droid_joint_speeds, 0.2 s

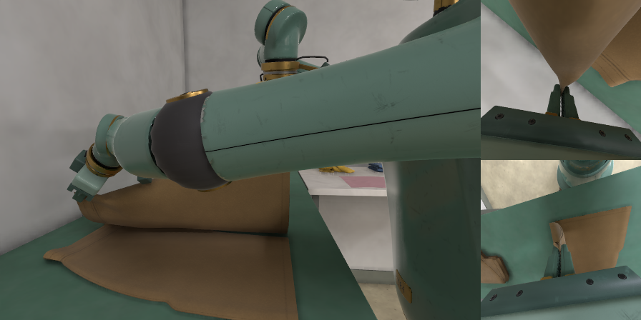R joints 128 27 -86 126 -107 124 -129, 360 -107 226, 1 -18 -98, -8 98 -18, 4. L joints 93 -4 -77 43 58 -52 89, 788 -61 115, 74 -30 -61, -7 86 -51, 4. Torso joints 204. Base. Camera 328 430 259, 20 -97 -12, -98 -20 -1

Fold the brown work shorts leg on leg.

[-0.04, -0.33, 0.00, -0.16, -0.01, -0.04, 0.18, 1.00, -0.03, 0.05, 0.02, 0.01, 0.04, 0.05, -0.08, 1.00, 0.000, 0.000, 0.000, 0.00]
